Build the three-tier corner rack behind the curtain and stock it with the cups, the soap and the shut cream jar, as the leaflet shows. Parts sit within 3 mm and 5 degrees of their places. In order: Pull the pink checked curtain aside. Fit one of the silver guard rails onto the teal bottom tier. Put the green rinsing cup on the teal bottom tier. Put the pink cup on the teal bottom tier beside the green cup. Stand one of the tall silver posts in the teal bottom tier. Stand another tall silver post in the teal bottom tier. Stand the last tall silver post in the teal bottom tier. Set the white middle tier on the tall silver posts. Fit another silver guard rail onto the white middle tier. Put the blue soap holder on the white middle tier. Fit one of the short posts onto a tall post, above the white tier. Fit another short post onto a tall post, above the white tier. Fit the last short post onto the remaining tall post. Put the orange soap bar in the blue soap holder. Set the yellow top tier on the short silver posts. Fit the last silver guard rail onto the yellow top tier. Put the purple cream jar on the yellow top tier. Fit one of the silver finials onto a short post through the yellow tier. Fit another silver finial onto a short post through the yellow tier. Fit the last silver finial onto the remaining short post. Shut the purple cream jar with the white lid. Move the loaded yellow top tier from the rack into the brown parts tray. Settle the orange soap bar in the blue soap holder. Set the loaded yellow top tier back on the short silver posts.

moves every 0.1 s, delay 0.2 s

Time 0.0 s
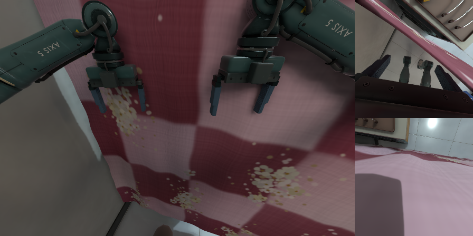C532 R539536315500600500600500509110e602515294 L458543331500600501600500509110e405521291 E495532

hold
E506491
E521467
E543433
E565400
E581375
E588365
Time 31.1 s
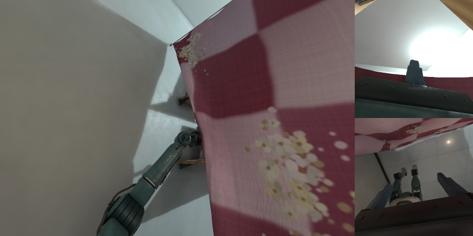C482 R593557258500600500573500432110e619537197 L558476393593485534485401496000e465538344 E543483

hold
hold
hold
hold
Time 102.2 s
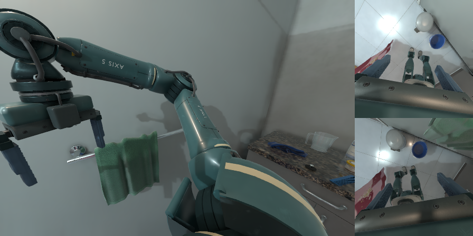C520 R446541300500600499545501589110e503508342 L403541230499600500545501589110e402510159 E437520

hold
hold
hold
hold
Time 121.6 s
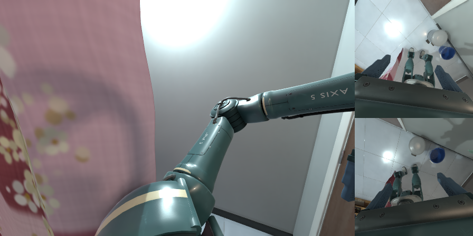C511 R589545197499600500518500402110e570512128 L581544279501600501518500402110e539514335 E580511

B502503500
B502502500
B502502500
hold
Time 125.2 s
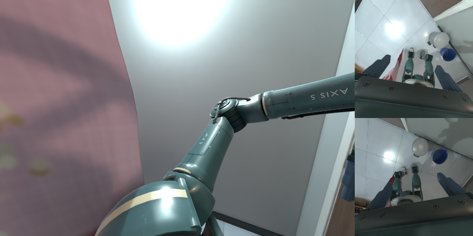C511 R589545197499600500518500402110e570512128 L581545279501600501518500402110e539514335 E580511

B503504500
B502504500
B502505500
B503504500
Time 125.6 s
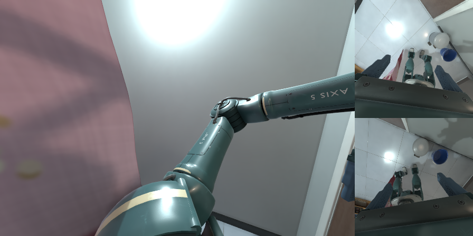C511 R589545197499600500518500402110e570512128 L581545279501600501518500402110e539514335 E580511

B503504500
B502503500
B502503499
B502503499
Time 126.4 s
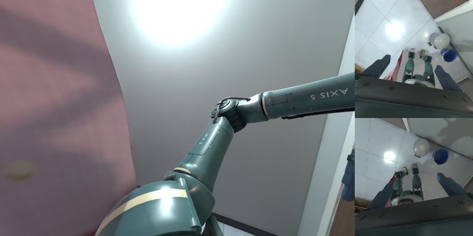C511 R589545197499600500518500402110e570512128 L581545279501600501519500402110e539514335 E580511

B501502500
hold
B501501500
hold
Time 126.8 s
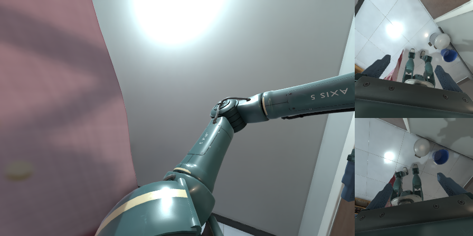C511 R589545197499600500518500402110e570512128 L581545279501600501518500402110e539514335 E580511

hold
hold
B501502500
B502503500
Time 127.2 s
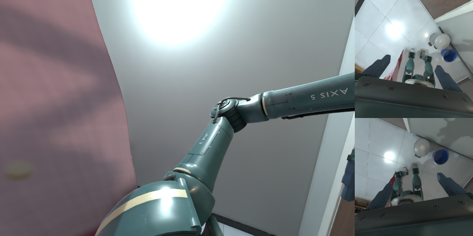C511 R589545197499600500518500402110e570512129 L581545279501600501519500402110e539514335 E580511

B503504500
B504505500
B504507500
B505508500
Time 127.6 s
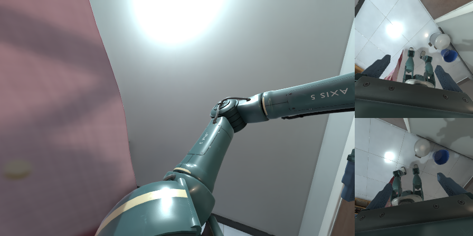C511 R589545197499600500518500402110e570512128 L581545279501600501519500402110e539514335 E580511

B505508500
B506509499
B506509499
B505509500
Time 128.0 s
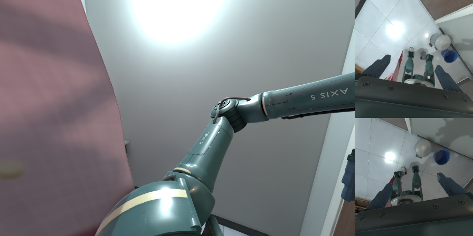C511 R589545197499600500518500402110e570512128 L581545279501600501518500402110e539514335 E580511

B505508500
B505508500
B505507500
B504506500
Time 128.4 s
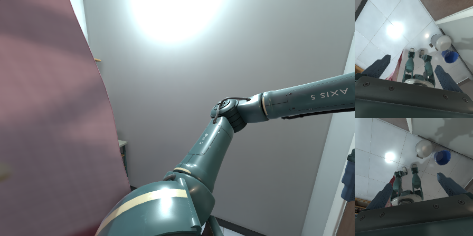C511 R589544197499600500518500402110e570512128 L581544279501600501518500402110e539514335 E580511

B503505500
B502504500
B502503500
hold
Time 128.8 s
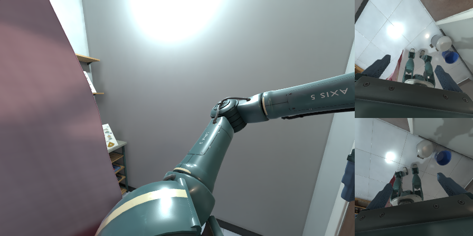C511 R589545197499600500518500402110e570512128 L581545279501600501518500402110e539514335 E580511

hold
hold
B500501500
hold
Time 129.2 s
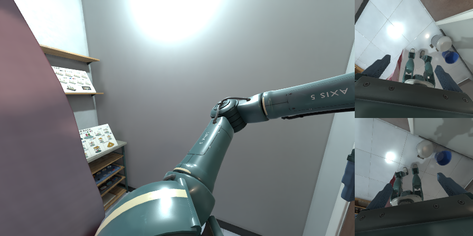C511 R589545197499600500518500402110e570512129 L581545279501600501519500402110e539514335 E580511

B501502500
B502502500
B502502499
B501502499
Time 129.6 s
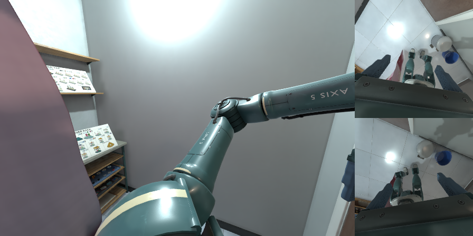C511 R589545197499600500518500402110e570512128 L581545279501600501519500402110e539514335 E580511

B501503500
B502503500
B502503500
B502503500
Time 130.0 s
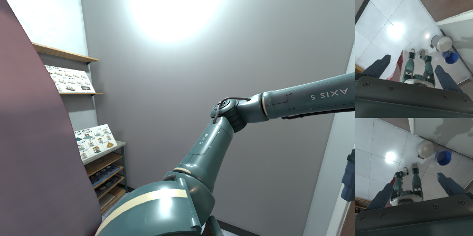C511 R589545197499600500518500402110e570512128 L581544279501600501519500402110e539514335 E580511

B503504500
B503504500
B503504500
B502504500
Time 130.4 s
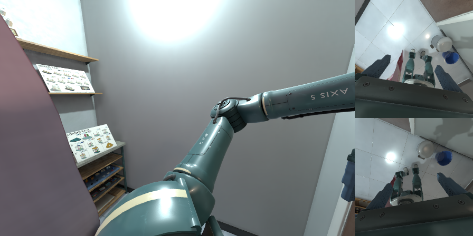C511 R589545197499600500518500402110e570512128 L581544279501600501518500402110e539514335 E580511

B503505500
B503505500
B503505500
B503504500
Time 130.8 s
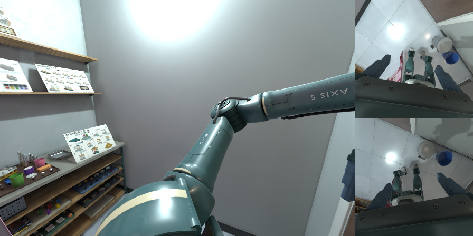C511 R589545197499600500518500402110e570512128 L581544279501600501518500402110e539514335 E580511

B503504500
B503505500
B503505499
B503505499
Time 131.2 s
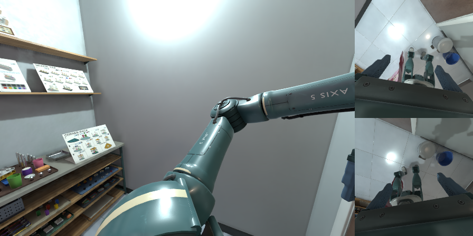C511 R589545197499600500518500402110e570512128 L581545279501600501518500402110e539514335 E580511

B503504500
B503504500
B503504500
B502505500
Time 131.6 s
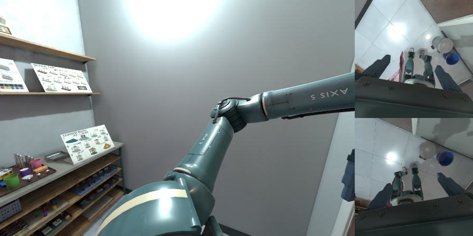C511 R589545197499600500518500402110e570512128 L581545279501600501518500402110e539514335 E580511

B502505500
B502504500
B503503500
B503503500
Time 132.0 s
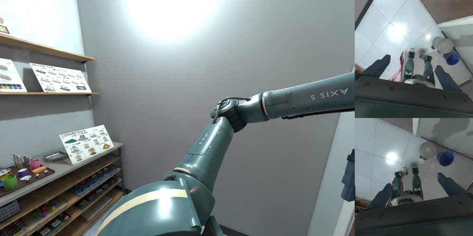C511 R589545197499600500518500402110e570512128 L581545279501600501519500402110e539514335 E580511

B502503500
B501503500
B501503500
B502503500
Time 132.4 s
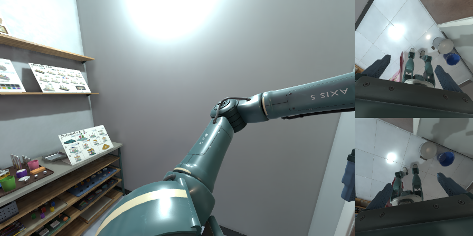C511 R589545197499600500518500402110e570512128 L581545279501600501519500402110e539514335 E580511

B502502500
B501502500
hold
B501501500
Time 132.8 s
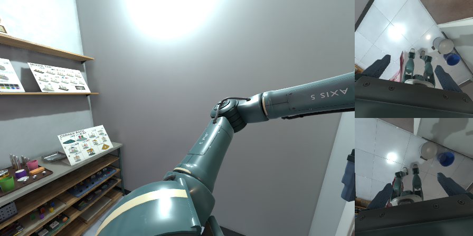C511 R589545197499600500518500402110e570512128 L581545279501600501519500402110e539514335 E580511

hold
hold
B500501500
B501502500
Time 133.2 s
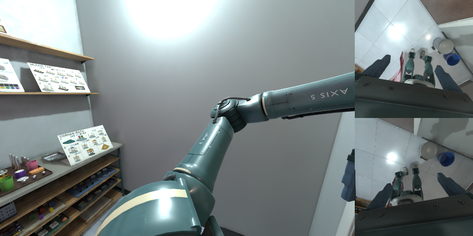C511 R589545197499600500518500402110e570512128 L581545279501600501518500402110e539514335 E580511

B502504499
B504505499
B505507500
B505508500
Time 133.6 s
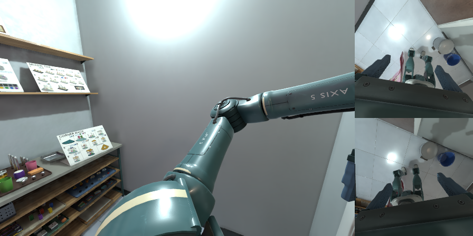C511 R589545197499600500518500402110e570512128 L581545279501600501518500402110e539514335 E580511

B505508500
B505508500
B504507500
B503505500
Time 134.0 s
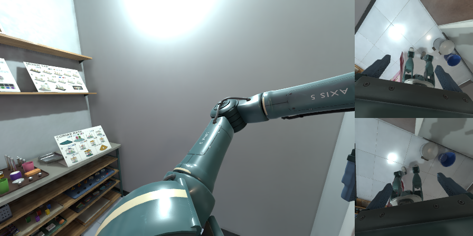C511 R589545197499600500518500402110e570512128 L581545279501600501518500402110e539514335 E580511

B502503500
hold
B501501500
B502502501
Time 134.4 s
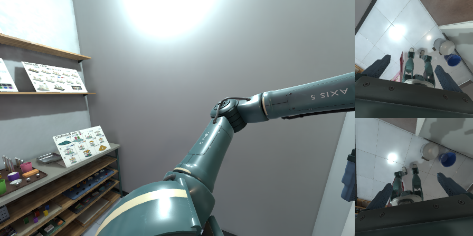C511 R589545197499600500518500402110e570512128 L581545279501600501518500402110e539514335 E580511

B503503502
B504504502
B505504503
B506505503
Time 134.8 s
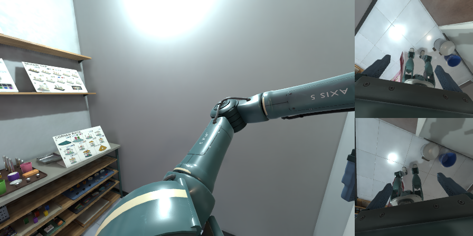C511 R589545197499600500518500402110e570512128 L581545279501600501519500402110e539514335 E580511

B506506504
B507507504
B507507505
B508507505
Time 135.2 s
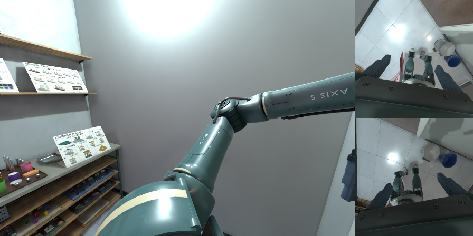C511 R589545197499600500518500402110e570512128 L581545279501600501519500402110e539514335 E580511

B508507505
B508507505
B507507505
B506506504
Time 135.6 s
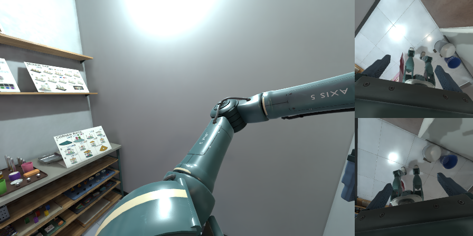C511 R589545197499600500518500402110e570512128 L581545279501600501518500402110e539514335 E580511

B505505503
B505504503
B504503502
B503503502
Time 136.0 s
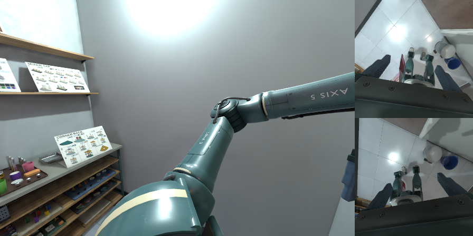C511 R589545197499600500518500402110e570512128 L581545279501600501518500402110e539514335 E580511

hold
hold
hold
B501501500
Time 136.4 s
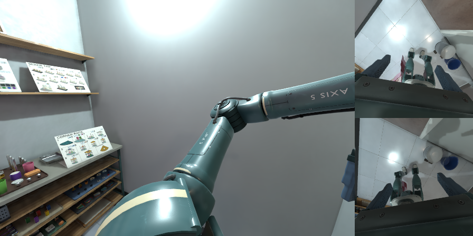C511 R589545197499600500518500402110e570512128 L581545279501600500519500402110e539514335 E580511

B502501501
B503502502
B503502502
B503503502
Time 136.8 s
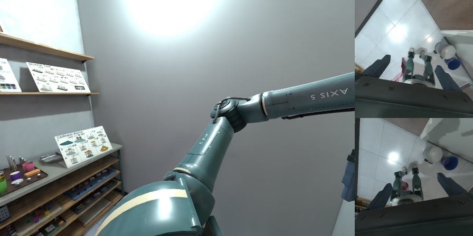C511 R589545197499600500518500402110e570512128 L581545279501600501519500402110e539514335 E580511

B503503502
B504504502
B505504503
B505505503
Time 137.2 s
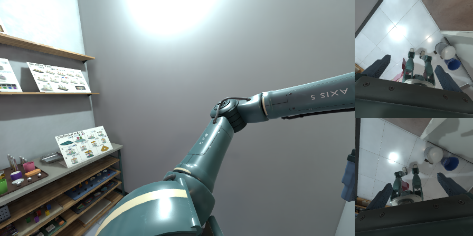C511 R589545197499600500518500402110e570512128 L581545279501600501518500402110e539514335 E580511

B505505503
B506505503
B506506504
B506506504
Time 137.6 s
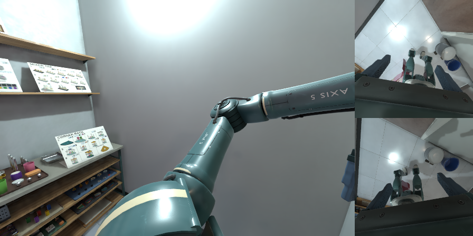C511 R589545197499600500518500402110e570512128 L581545279501600501518500402110e539514335 E580511

B507506505
B507506505
B508507505
B508507504
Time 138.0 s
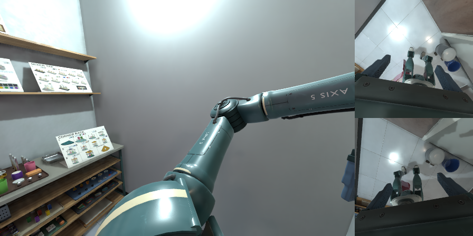C511 R589545197499600500518500402110e570512128 L581544279501600501518500402110e539514335 E580511

B508508505
B508508505
B508507505
B508507505
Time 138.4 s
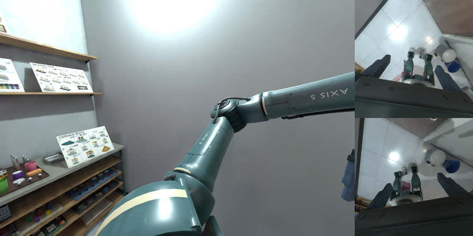C511 R589545197499600500518500402110e570512128 L581545279501600501519500402110e539514335 E580511

B508508505
B508508505
B508507505
B508507505
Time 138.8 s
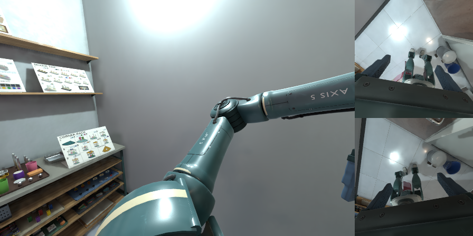C511 R589545197499600500518500402110e570512128 L581545279501600501518500402110e539514335 E580511

B508508505
B508508505
B508507505
B508507505
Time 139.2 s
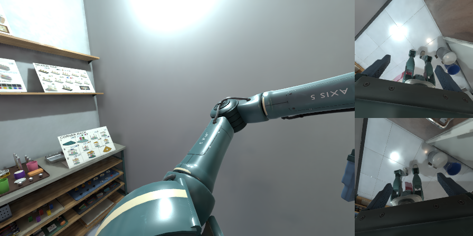C511 R589545197499600500518500402110e570512128 L581545279501600501518500402110e539514335 E580511

B508507505
B507507505
B507506504
B506506504
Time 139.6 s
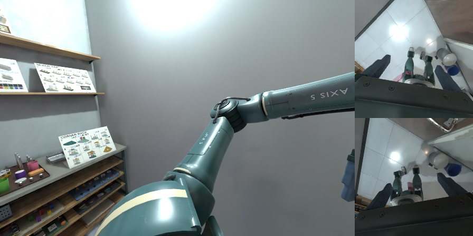C511 R589545197499600500518500402110e570512128 L581545279501600501518500402110e539514335 E580511

B506506504
B506505504
B506505503
B505505503
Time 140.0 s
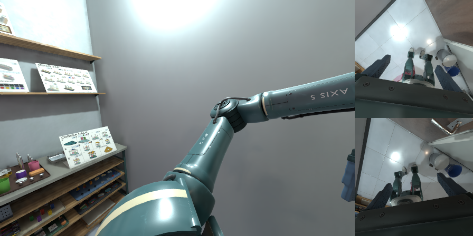C511 R589545197499600500518500402110e570512128 L581545279501600501518500402110e539514335 E580511

B504504503
B504504503
B504503502
B504503502
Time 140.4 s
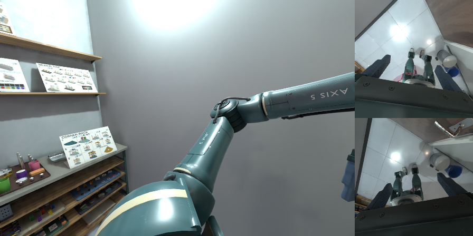C511 R589545197499600500518500402110e570512128 L581545279501600500519500402110e539514335 E580511

B503502502
B502502501
B501502501
hold
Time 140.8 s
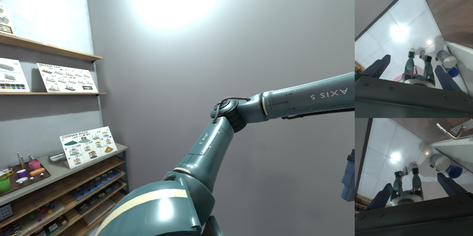C511 R589545197499600500518500402110e570512128 L581545279501600501519500402110e539514335 E580511

hold
B503502501
B508507504
B515513509
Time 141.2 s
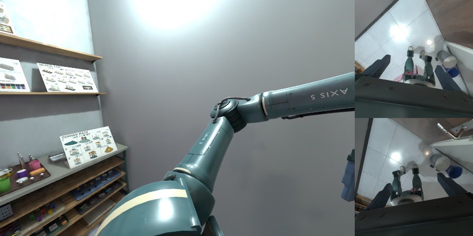C511 R589545197499600500518500402110e570512128 L581545279501600501519500402110e539514335 E580511

B522520514
B528526518
B532531520
B535534522
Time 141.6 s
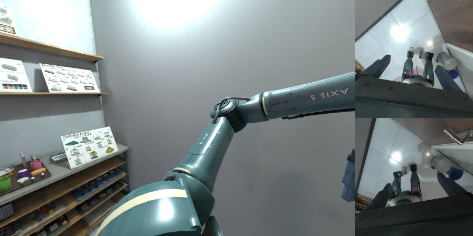C511 R589545197499600500518500402110e568512127 L581544279501600501518501402110e538514334 E580511

B537536524
B538536524
B537535523
B534532522
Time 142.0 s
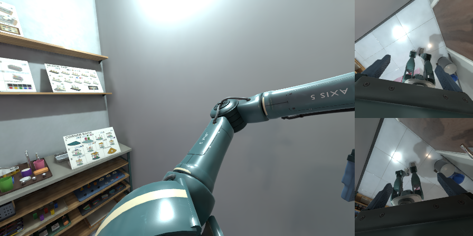C511 R589545197499600500518500402110e568512126 L581545279501600501519500402110e538514333 E580511

B530528519
B525523516
B518518512
B511511507
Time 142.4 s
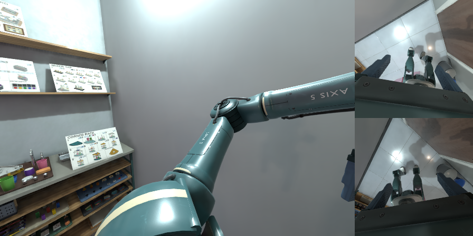C511 R589545197499600500518500402110e568512126 L581545279501600500519500402110e538514333 E580511

hold
hold
hold
hold
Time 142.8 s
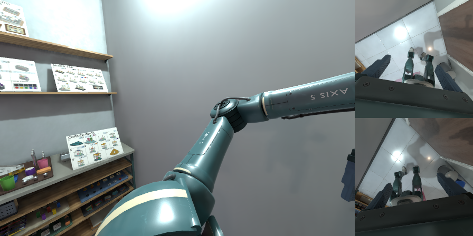C511 R589545197499600500518500402110e570512128 L581545279501600500519500402110e539514335 E580511

hold
hold
hold
hold
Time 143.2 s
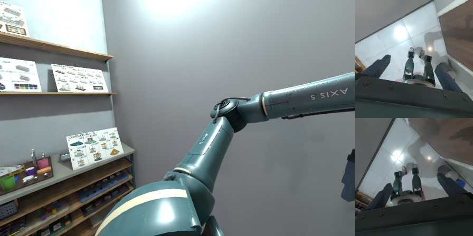C511 R589545197499600500518500402110e570512128 L581545279501600501519500402110e539514335 E580511

hold
hold
hold
hold
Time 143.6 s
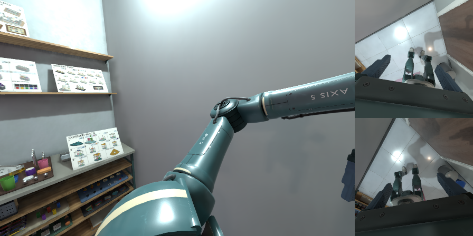C511 R589545197499600500518500402110e570512128 L581545279501600501518500402110e539514335 E580511

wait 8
B500500501
B501502507
B502505516
B503508527
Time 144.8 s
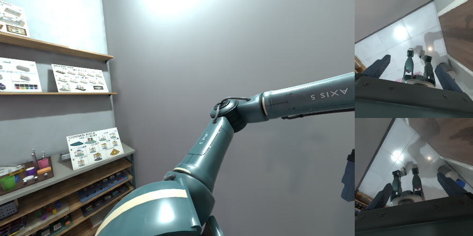C511 R589545197499600500518500402110e570512128 L581545279501600501519500402110e539514335 E580511

B504511537
B505514546
B506516554
B507518562
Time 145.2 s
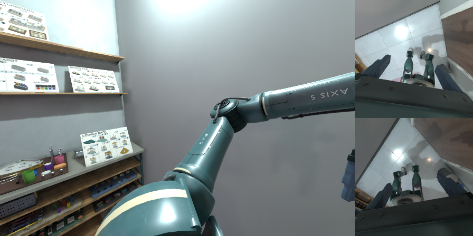C511 R589545197499600500518500402110e568512127 L581545279501600501519501402110e540514334 E580511

B508521569
B508523574
B508524578
B508524580
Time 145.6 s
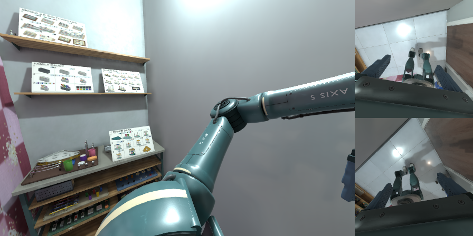C511 R589545197499600500518500402110e567512125 L581545279501600501519500402110e541514333 E580511

B509524582
B509524582
B509524581
B508524577
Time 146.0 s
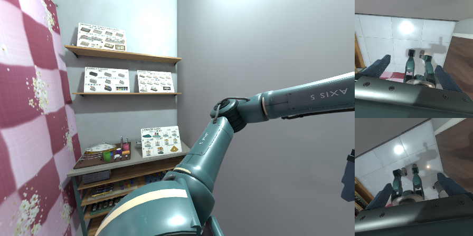C511 R589545197499600500518500402110e567512125 L581545279501600500519500402110e542514333 E580511

B508523573
B507521568
B507518562
B506516554
